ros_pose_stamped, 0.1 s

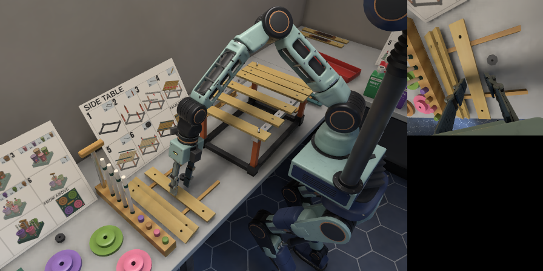R 338 452 45, 0 23 -97, 0 -97 -23, 52. Base. Camera -172 908 880, 49 -55 -67, -75 -67 0
pose: {position: {x: 0.3379, y: 0.4520, z: 0.0450}, orientation: {x: -0.993, y: 0.002, z: -0.001, w: 0.115}}
gripper: {position: 0.0515}
base: {forward: 0.0000, left: 0.0000, turn_left: 0.000}

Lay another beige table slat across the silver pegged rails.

pose: {position: {x: 0.3391, y: 0.4597, z: 0.0500}, orientation: {x: -0.999, y: 0.002, z: 0.003, w: 0.054}}
